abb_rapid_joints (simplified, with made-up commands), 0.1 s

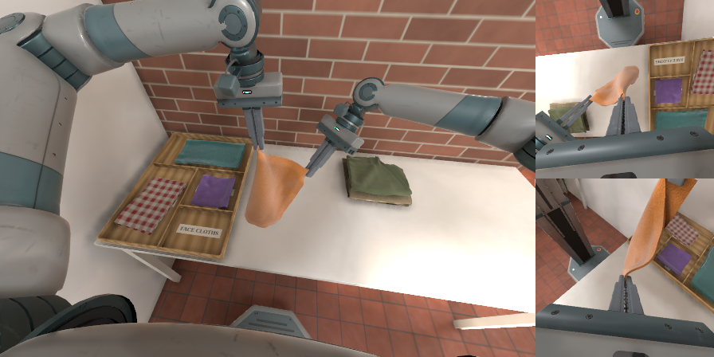R joints 90 35 -96 95 123 -72 -72, 552 -62 1124, -35 46 -82, 81 59 -1, 3. L joints 103 32 -83 116 103 -93 -91, 514 87 1253, 5 -8 -100, -5 100 -8, 3. Torso joints 857. Base. Head 8 50. Camera 133 10 1578, 63 9 -77, 14 -99 0
T_ROB_R: MoveAbsJ [90.3,34.5,-95.7,94.9,123.3,-72.0,-72.5], v10, fine, tool0;
T_ROB_R: g_MoveTo 3.3;
T_ROB_L: MoveAbsJ [102.6,31.9,-82.7,116.4,103.1,-92.7,-90.8], v10, fine, tool0;
T_ROB_L: g_MoveTo 2.7;
Set_torso [857.3];
Set_base [0.0,0.0,0.0];
Set_head [7.9,50.0];

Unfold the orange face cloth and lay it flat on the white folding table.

T_ROB_R: MoveAbsJ [92.8,35.3,-96.8,96.9,120.7,-70.2,-65.9], v100, fine, tool0;
T_ROB_R: g_MoveTo 5.9;
T_ROB_L: MoveAbsJ [102.2,33.1,-83.1,114.6,103.4,-91.7,-81.7], v80, fine, tool0;
T_ROB_L: g_MoveTo 0.0;
Set_base [0.1,0.0,0.0];
